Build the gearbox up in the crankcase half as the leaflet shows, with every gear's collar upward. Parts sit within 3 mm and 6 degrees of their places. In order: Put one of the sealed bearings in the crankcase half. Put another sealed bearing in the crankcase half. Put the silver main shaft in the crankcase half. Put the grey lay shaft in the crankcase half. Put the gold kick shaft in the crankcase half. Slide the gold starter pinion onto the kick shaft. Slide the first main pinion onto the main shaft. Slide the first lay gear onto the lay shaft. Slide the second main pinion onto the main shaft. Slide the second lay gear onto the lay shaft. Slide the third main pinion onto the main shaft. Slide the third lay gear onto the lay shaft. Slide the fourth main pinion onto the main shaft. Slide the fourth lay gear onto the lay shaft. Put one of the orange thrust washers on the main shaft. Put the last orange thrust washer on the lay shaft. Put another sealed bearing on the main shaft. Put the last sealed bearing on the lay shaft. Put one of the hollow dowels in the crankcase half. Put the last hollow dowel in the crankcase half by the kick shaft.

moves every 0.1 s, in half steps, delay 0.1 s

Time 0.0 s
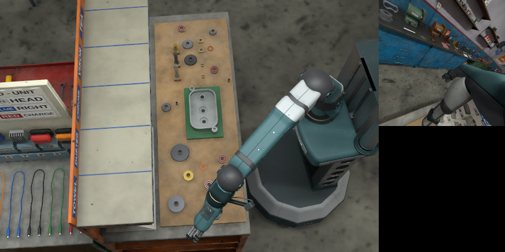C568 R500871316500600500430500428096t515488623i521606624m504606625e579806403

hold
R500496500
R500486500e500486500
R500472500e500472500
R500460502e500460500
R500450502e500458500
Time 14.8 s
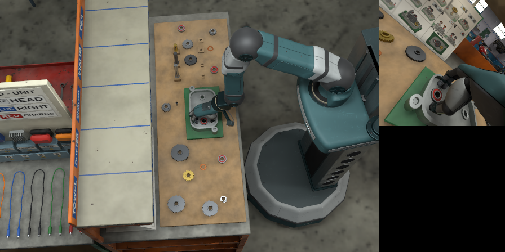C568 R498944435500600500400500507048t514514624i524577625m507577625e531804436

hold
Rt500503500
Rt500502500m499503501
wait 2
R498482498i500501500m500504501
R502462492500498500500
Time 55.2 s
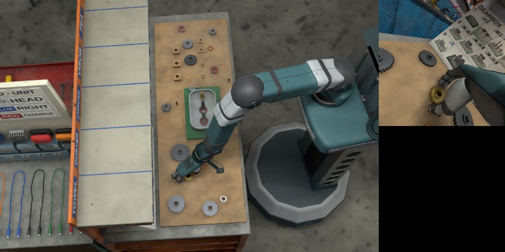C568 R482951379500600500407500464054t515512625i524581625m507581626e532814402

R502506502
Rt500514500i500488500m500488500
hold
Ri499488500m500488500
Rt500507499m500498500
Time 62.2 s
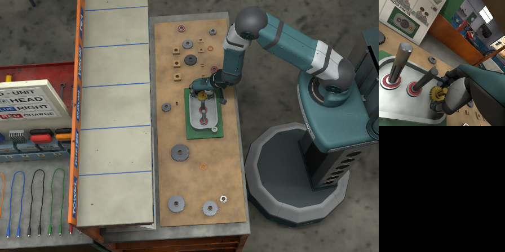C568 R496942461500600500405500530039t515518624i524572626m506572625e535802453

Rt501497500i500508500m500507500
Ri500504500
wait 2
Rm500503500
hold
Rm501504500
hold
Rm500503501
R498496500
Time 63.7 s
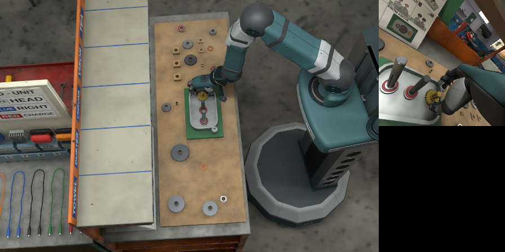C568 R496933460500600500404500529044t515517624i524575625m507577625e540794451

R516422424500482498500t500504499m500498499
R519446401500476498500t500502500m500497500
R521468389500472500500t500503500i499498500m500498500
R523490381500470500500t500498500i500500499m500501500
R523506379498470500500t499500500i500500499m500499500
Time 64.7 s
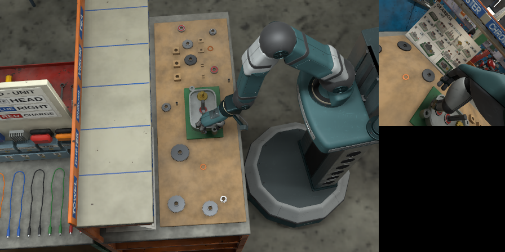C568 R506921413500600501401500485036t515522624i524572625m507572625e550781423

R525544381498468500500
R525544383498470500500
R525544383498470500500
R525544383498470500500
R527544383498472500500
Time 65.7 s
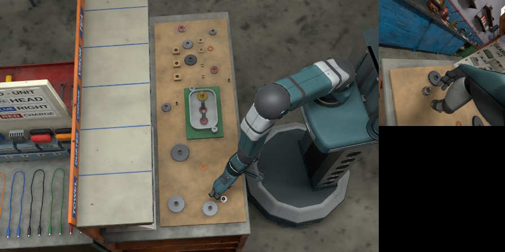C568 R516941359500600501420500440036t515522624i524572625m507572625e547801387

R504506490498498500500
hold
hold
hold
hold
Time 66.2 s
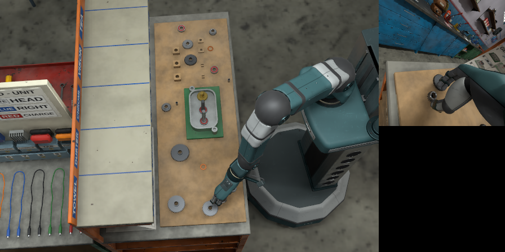C568 R517944355500600500422500438036t515522624i524572625m507572625e547804385

R498502500t501502500i500499500m500499500
Rt501506499i500497499m500497499
Rt500502500i500499500m500499500
Rt500505499i500497499m500497499
Rt500497501i500500501m500501501
hold
Rt500497501
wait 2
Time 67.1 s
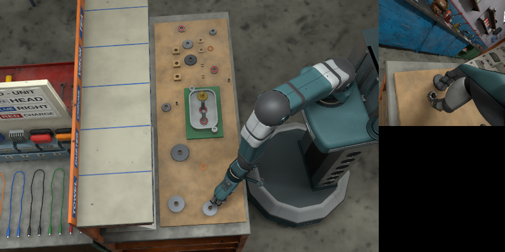C568 R516944355500600500422500438033t515523625i524571626m507571626e547804384

R498498502500500500500
R496498502
hold
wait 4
R502514500
R502528500
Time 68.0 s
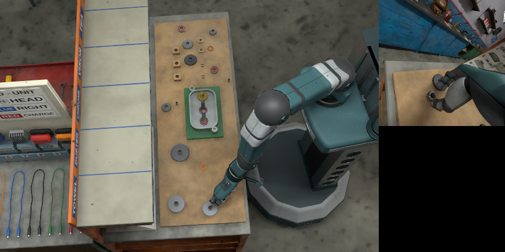C568 R516944356500600500422500438033t515523625i524571626m507571626e547804385

R502536500
R500534500
R500524500
R500514500
hold
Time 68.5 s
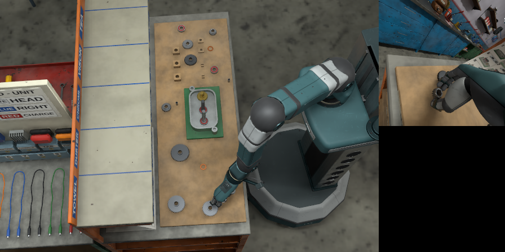C568 R516951355500600500422500438033t515523625i524570626m507570625e545811383

hold
R500506500t500507500i500492500m500494500
Rt500513500i500487500m500488500
Rm500488500
Rt500507498i500495498m500498499
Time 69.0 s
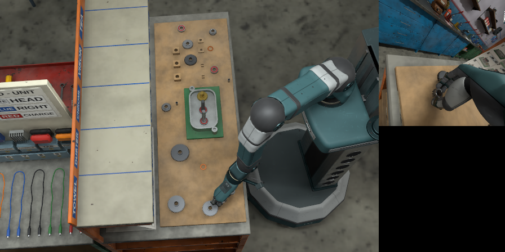C568 R516951355500600500422500438020t515528625i524563626m507562626e544811382

Rt501510497i499496498m500498498
R500506502
hold
hold
R500502502
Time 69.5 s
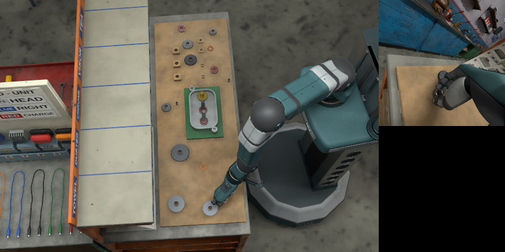C568 R516951355500600500422500438017t515530625i524562626m507562625e545811382

R500498502
R500494500
R500486500
R500480502
R500480502
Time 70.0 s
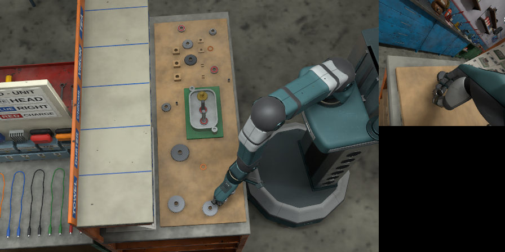C568 R516949355500600500422500438017t515530625i524562626m507562625e545810383

R500484500
R500490500
hold
hold
hold
R498490504500502500500
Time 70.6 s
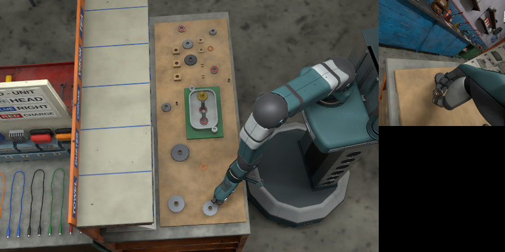C568 R516947356500600500422500438017t515530625i524562626m507562625e546806384

R496478512500504500500
R493472534500508500500
R485470556500512500500
R480468579500518500500
R476462593500524500500
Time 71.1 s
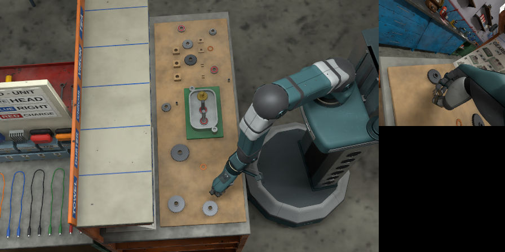C568 R514941364500600500418500443017t515530625i524562626m507562625e546801388

R475460603500526500500
R473460605502526500500
R473460607502528500500
R473458609502528500500
R473458609502528500500
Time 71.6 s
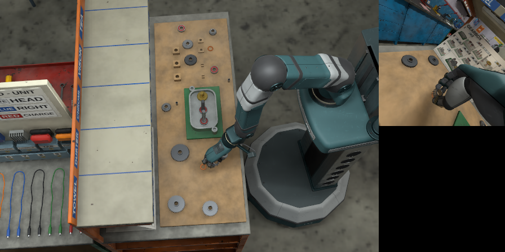C568 R509930389500600500407500464017t515531624i524562626m507562625e545791405

R473458607500530500500
R473460607500530500500
R473460609502528500500
R473460609502528500500
R475464607502528500500
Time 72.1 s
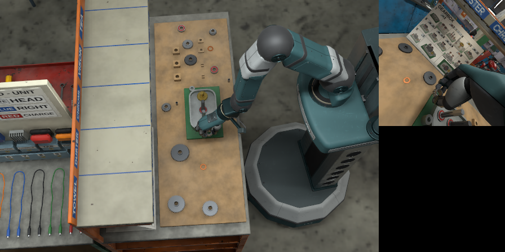C568 R502920415500600500401500489017t515531624i524562626m507562625e549782423

R478476595502524500500
R480486579502520500500
R485500552502512500500
R493508532502508500500
hold
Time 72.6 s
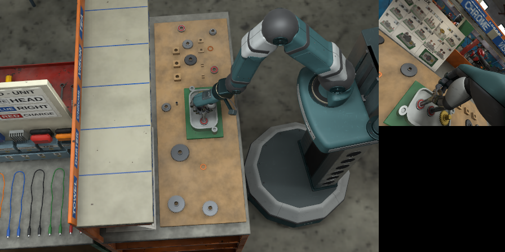C568 R498916433500600500400500506017t515531624i524562626m507562625e552778434

hold
R500500502
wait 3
R500500500500500500500
hold
hold
R500504502
R500510502
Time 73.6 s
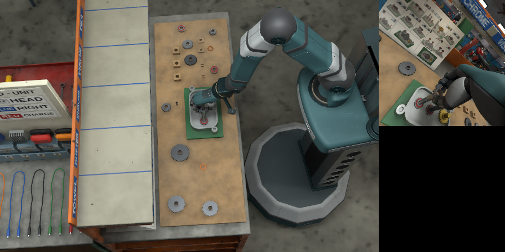C568 R498917435500600500400500507017t515531624i524562626m507562625e551779435

R500512502
R500512500
R500510500
R500510500
R500506500
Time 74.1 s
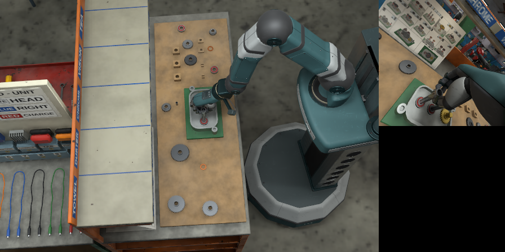C568 R498920435500600500400500507017t515531624i524562626m507562625e549781435

hold
hold
R502516500
R500532500
R500550500
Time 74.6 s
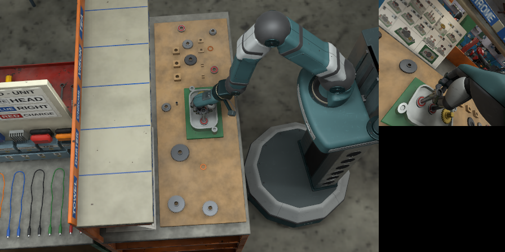C568 R498922435500600500400500507017t515531624i524562626m507562625e547783435

R500558500
R500564500
R500562500
R500552500
R502540502t502507498
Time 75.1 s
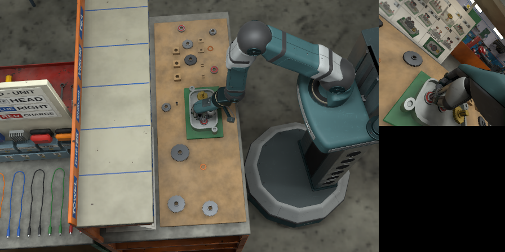C568 R498937435500600500400500507017t515531624i524562626m507562625e536795436

R500522502t501502500i500499500m500499500
Rt500499500i500501500m500501500
R500500500t499497500i500503500m500503500
Rt499495500i500505500m500506500
Rt500493499i500508499m500508500
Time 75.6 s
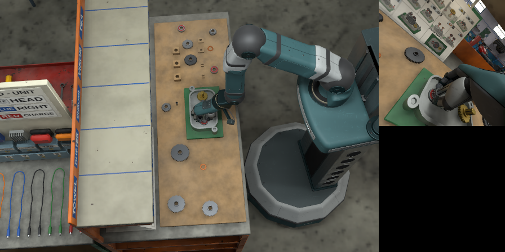C568 R498941435500600500400500507021t515528625i524564626m507564625e533801436

Rt500495499i500506499m500506500
Rt500498500i500503500m500503500
hold
hold
R500478500
R500454500
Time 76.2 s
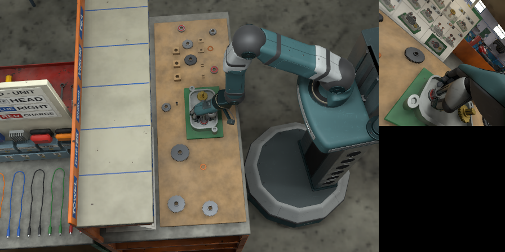C568 R498941435500600500400500507033t515523625i524571626m507570625e533801436

R500422500
R500402500t500495500i500505500m500505500
R498400496t500483500i500517500m500517500
R492416488500498500500t500474500i500525500m500526500
R475454467500492498500
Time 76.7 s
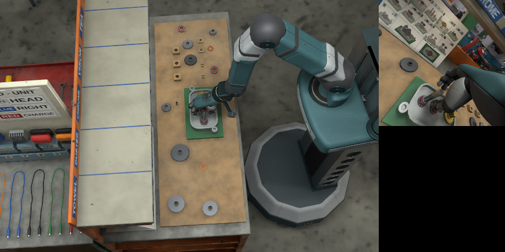C568 R498922435500600500400500507043t515518625i524576626m507576625e547783435

R457492443500486498500
R446534429500482500500
R446560427500482500500
R448574427500484500500
R448576425500484500500
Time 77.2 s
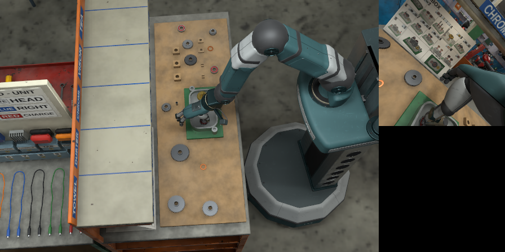C568 R488922422501600500400501495085t515497625i524596626m507597625e544786428

R448578425500486502500
R452574429498488502500
R463562445498490502500
R475544465
R490524482
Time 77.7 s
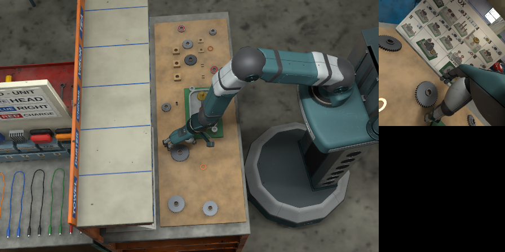C568 R475941405501600500401501483085t515497625i524596626m507597625e532805419

hold
R500502498
hold
hold
hold
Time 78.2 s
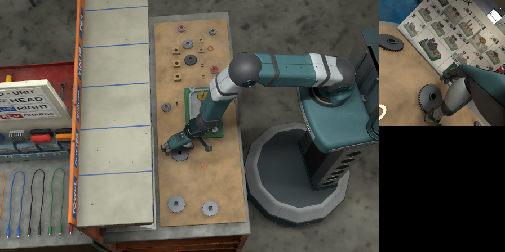C568 R473944403500600500402500482085t515497625i524596626m507597625e530808417

R502514500
R502528500
R502534500
R498530500
R500524500
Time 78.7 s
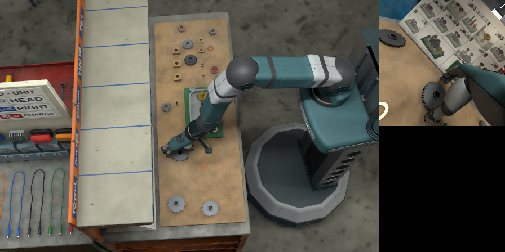C568 R474949403500600500402500482085t515497625i524596626m507597625e529812417

R500516502
hold
R500504500
Rm499500501
Rt500511500i500490500m499487501
hold
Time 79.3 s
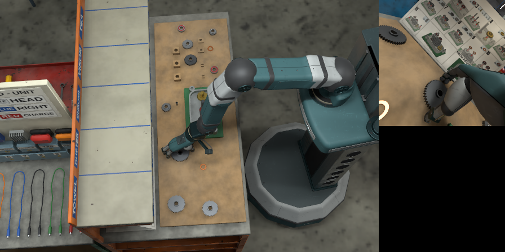C568 R474951403499600500402499482085t515497625i524596626m507596625e527815417

Rt500510499i500490499
Rt500503500i500502500m500501500
R502504500t500503501i499502500m500500499
Rt501508501i499498501m500498500
R500502500t501510500i499495500m500495499
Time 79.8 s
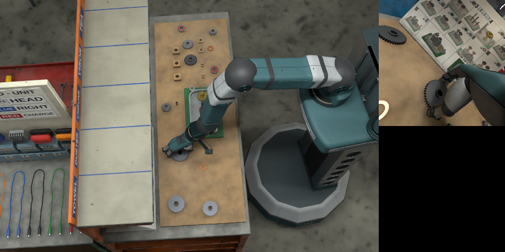C568 R474951403500600500402500482069t515505625i524589626m506589625e527815417

Rm500494500
R500500500t501511500i500494500m500492500
R500494500t501512500i500493500
R502488500
R500482500
R500478500
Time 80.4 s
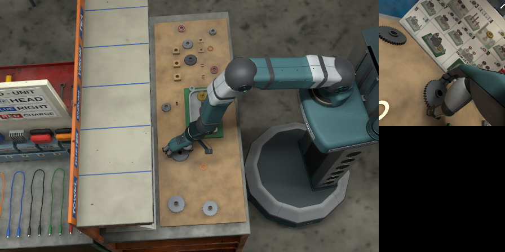C568 R474951403500600500402500482066t515506625i524587626m506587625e528814417

R500480500
R500482500
hold
hold
hold
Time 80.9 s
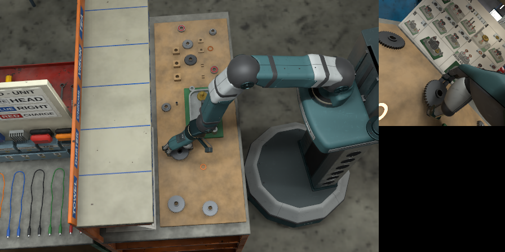C568 R474947403500600500402500482066t515506625i524587626m506587626e529810417

R502486504
R504472510
R513454526500504500500
R523444541500508500500t500513500m500493499
R529430557500510500500
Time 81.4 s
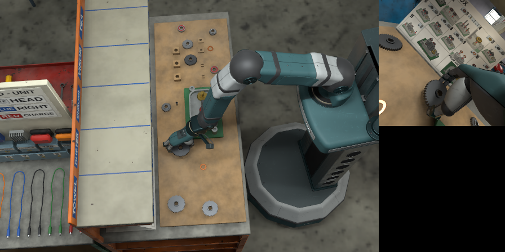C568 R475940406500600500401500484066t515506625i524587626m506587626e531806418

R534422565500512500500
R536420571500514498500
R538422575500516498500
R540432581500518498500
R544448589500520500500
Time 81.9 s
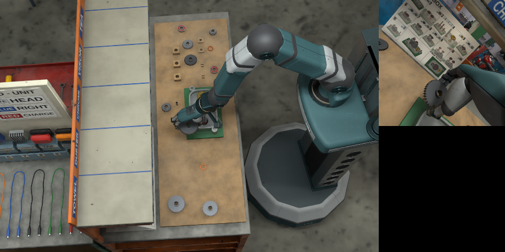C568 R485921423500600500400500497066t515506625i524587626m506587625e543787428

R546468593500522500500
R546486593500522498500
R538502579500520498500
R530512561500514500500
R517520538502508500500
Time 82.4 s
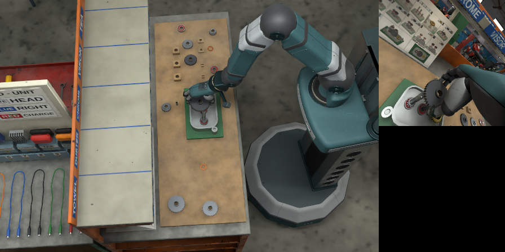C568 R496916443500600499401500515066t515506625i524587626m506587625e551779438

R509524520
R502518508500502498500
hold
R500498502
hold
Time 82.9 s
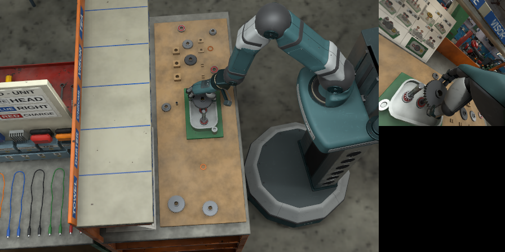C568 R497920447501600500402501518066t515506625i524587626m506587625e549782441

hold
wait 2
R502504500
R502510500
R500512500
R500508500
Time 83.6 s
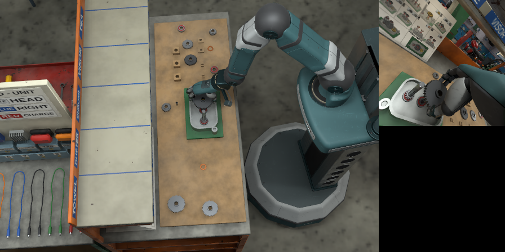C568 R498921447501600500402501518066t515506625i524587626m506587625e548783442

R500508500
R502510500t499513499
hold
hold
hold
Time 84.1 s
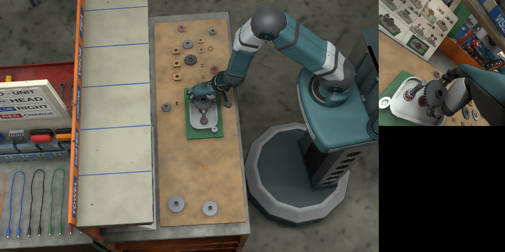C568 R497924447501600500402501518066t514506625i524587626m506587625e546785442

R500508500
R500522500
R500538500
R500546500
R500550500
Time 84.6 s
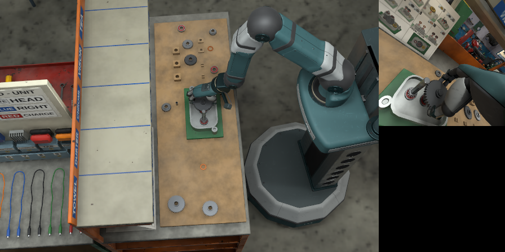C568 R497929447501600500402501518066t514506624i524587626m506587625e542789443

R500550500t501512500i499494500
R500542502
R502532502t501509500i499495500m500495499
R502516500t500503500i500499500m500498500
Rt499499500i500501500m500501500
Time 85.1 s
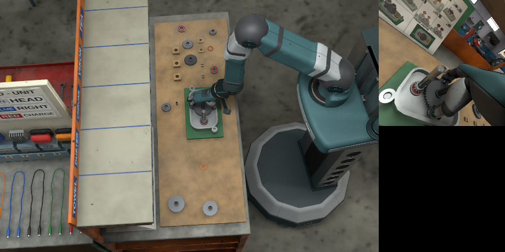C568 R497940447501600500402501518066t515506625i524587626m506587625e535800444

R500498500t499497500i500503500m500503500
Rt500495500i500505500m500505500
Rt500496500i500504500
hold
Rt501498500
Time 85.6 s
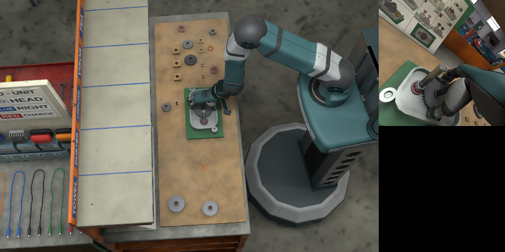C568 R497941447501600500402501518074t514503625i524591626m506592626e534800444

Rt501497500
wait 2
R500480500
R500454500t500496499i500502500
R500422500t500498500i500501500
R502404502t500504500i500496500m500494500
R502412514500504500500t500512500i500490500m500488500
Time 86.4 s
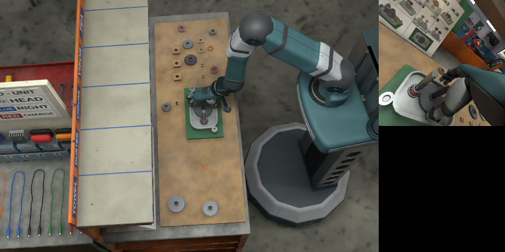C568 R497932447500600500402500518078t515499624i524593626m506593626e540792443

R503438532500508500500i500490500m500488500
R506474562500516500500t500510500i500490500m500489500
R506502592500524500500t500509500i500496500m500495500
R511520610500528500500t500503500i500495500m500496500
R513528616500528500500t500503500i500496500
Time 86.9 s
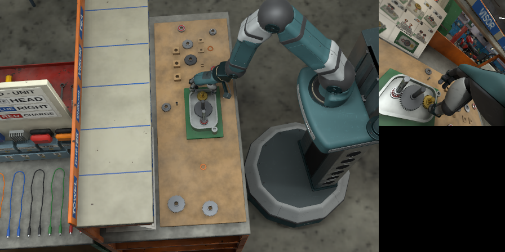C568 R499920458500600500404500528051t515513625i524580626m506578626e550782447

R513530616502526500500t500499500i500499500
R513530618502526500500t501504499i500498499m500497499
R513530618502526500500t500503500m500499500
R515530618500526500500t500504499i500496499m500498499
R515530618502524500500t500501500i500499500m500501500
